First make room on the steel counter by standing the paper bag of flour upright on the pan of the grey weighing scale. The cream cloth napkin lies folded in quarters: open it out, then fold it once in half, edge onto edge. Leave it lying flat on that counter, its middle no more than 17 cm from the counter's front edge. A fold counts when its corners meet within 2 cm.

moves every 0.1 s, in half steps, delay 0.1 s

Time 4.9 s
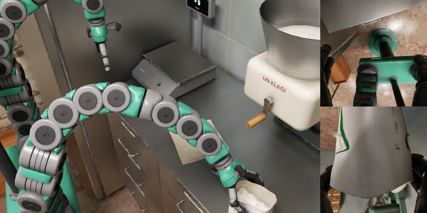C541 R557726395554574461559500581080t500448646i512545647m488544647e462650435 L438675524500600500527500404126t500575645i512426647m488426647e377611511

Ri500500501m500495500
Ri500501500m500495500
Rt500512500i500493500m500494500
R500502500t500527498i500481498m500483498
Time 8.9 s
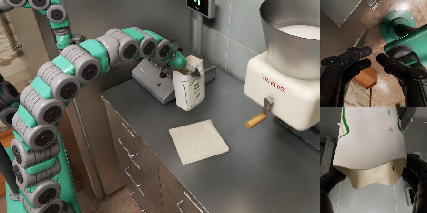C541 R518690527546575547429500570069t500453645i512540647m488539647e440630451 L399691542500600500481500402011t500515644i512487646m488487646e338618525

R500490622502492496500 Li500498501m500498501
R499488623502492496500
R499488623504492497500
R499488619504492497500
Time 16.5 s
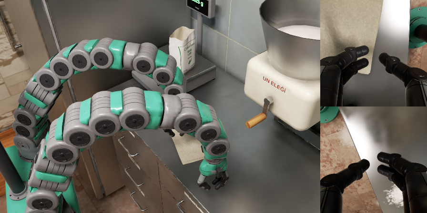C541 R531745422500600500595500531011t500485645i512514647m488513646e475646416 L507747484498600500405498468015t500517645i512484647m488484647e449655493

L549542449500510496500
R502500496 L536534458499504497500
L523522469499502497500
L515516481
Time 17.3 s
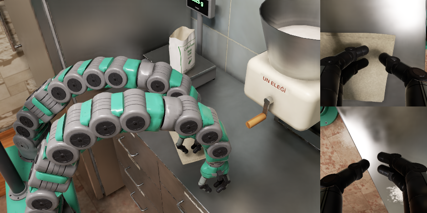C541 R532745420500600500596500528011t500485645i512514647m488513646e476646415 L516755473500600500404500472015t500517645i512484647m488484647e457664485

L496508498
L494520495
L493530492500502500500
L493532492
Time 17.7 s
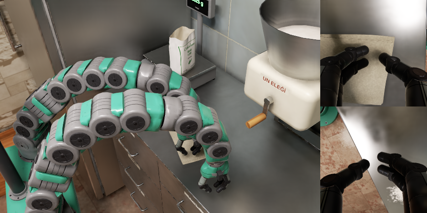C541 R532745420500600500596500528011t500485645i512514647m488513646e476646415 L515758472500600500404500473015t500517645i512484647m488484647e457665484

L494524495
L496514498
hold
hold
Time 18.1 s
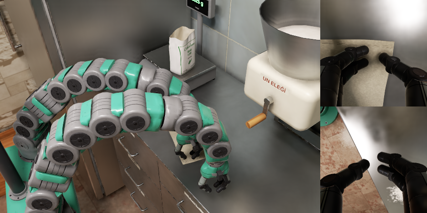C541 R532745420500600500596500528011t500485645i512514647m488513646e476646415 L514762472500600500404500473015t500517645i512484647m488484647e457667484

L500502500
hold
hold
hold
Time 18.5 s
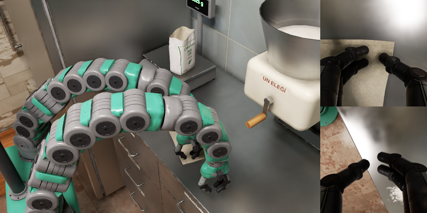C541 R532745420500600500596500528011t500485645i512514647m488513646e476646415 L514762472500600500404500473015t500517645i512484647m488484647e457667484

L500500500t500497500i500503500m500503500
Lt500495500i500505500m500505500
Lm500505500
Lt500495500i500505500m500505500
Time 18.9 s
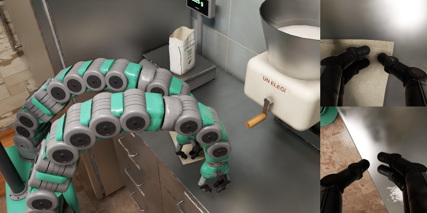C541 R532745420500600500596500528011t500485645i512514647m488513646e476646415 L514762472500600500404500473008t500513645i512488647m488488647e457667484

Lt500495500i500505500m500505500
Lt500495500i500505500m500505500
Lt500495500i500505500m500505500
Lt500495500i500505500m500506500
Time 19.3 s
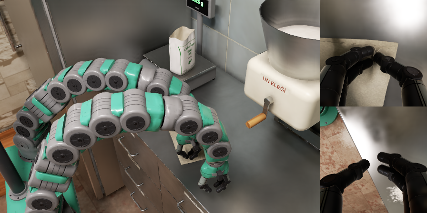C541 R532745420500600500596500528011t500485645i512514647m488513646e476646415 L514762472500600500404500473000t500507645i512493647m488494647e457667484

Lt500495500i500505500m500506500
Lt500495500i500506500
Lt500495498i500505498m500504498
Lt500490495i500508496m500508496
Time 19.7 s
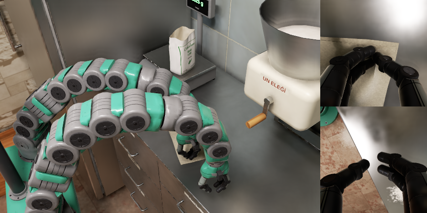C541 R532745420500600500596500528011t500485645i512514647m488513646e476646415 L514761472500600500404500473000t500506647i512495648m488497648e457666484

Li500509496
hold
hold
hold
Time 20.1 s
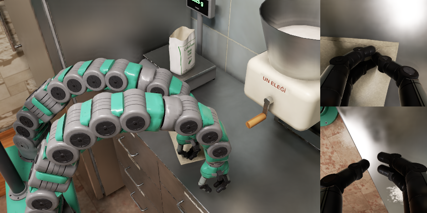C541 R532745420500600500596500528011t500485645i512514647m488513646e476646415 L514761472500600500404500473000t500504646i512496648m488499646e457667484

L499492502
L497482505
L496468512i500504498
L496460516
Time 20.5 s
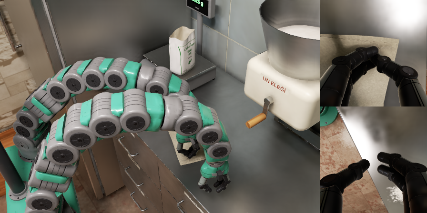C541 R532745420500600500596500528011t500485645i512514647m488513646e476646415 L514758473500600500404500473000t500503645i512499646m488499646e456664485

L497464514
L497474510
Lt500503500i500497500m500497500
hold
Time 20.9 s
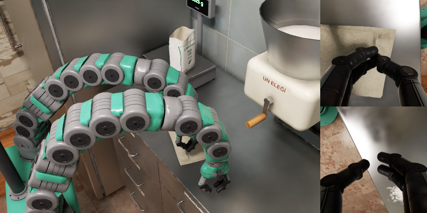C541 R532745420500600500596500528011t500485645i512514647m488513646e476646415 L513752475500600500404500473000t500503645i512499646m488499646e454661486

L502500501
Lt500499500i500499500m500499500
Li500501500m500501500
Li500499500m500501500
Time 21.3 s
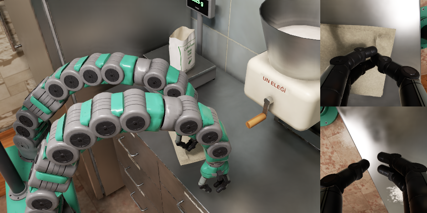C541 R532745420500600500596500528011t500485645i512514647m488513646e476646415 L513752475500600500404500473000t500503644i512497646m488497646e455661487

Lt500501500m500499500
Lt500502500
Li500499500
Lt500501500
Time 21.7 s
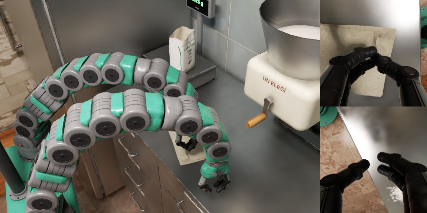C541 R532745420500600500596500528011t500485645i512514647m488513646e476646415 L513752475500600500404500473000t500504644i512497646m488497646e455661486

Lt500500499i500499500m500500501
L499502497t500501500m500499500
L499508493500502500500t500503501i500497501m500497501
L499514488500504500500t500510501i500490501m500490501
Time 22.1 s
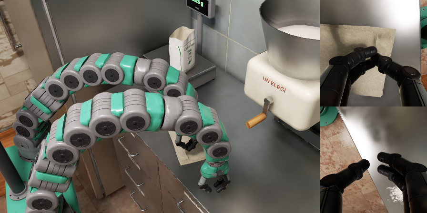C541 R532745420500600500596500528011t500485645i512514647m488513646e476646415 L513753474500600500404500474000t500504644i512497645m488497646e455662486

L498520486500504500500t500513501i500487501m500487501
L498520486500504500500m500490501
L499516488t500505501
L499510493500502500500i500498500
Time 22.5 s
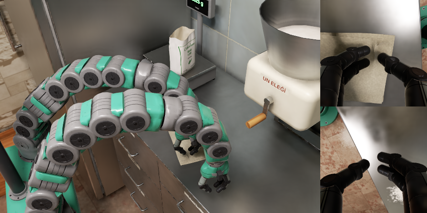C541 R532745420500600500596500528011t500485645i512514647m488513646e476646415 L513756472500600500403500476013t500516645i512485646m488485647e455663484

hold
L498502499t500499500i500501500m500501500
hold
hold
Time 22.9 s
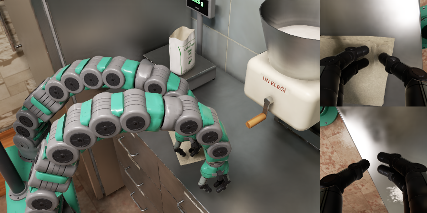C541 R532745420500600500596500528011t500485645i512514647m488513646e476646415 L513757471500600500403500477013t500516645i512485646m488486647e455664484

L500504500t500499500i500501500
L500510500
L500518500
L500522500
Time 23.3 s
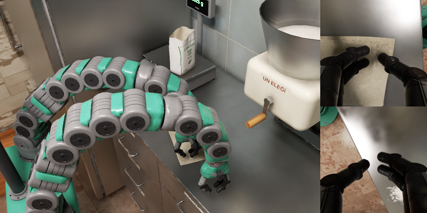C541 R532745420500600500596500528011t500485645i512514647m488513646e476646415 L513759471500600500403500477012t500515645i512486646m488486647e456665484

L500518500
L500512500
hold
hold
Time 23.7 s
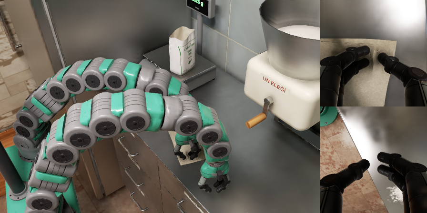C541 R532745420500600500596500528011t500485645i512514647m488513646e476646415 L513762471500600500403500477011t500515645i512486646m488486647e456666484

hold
hold
Lt500498500i500502500m500504499
Lt500496500i500504500m500506499
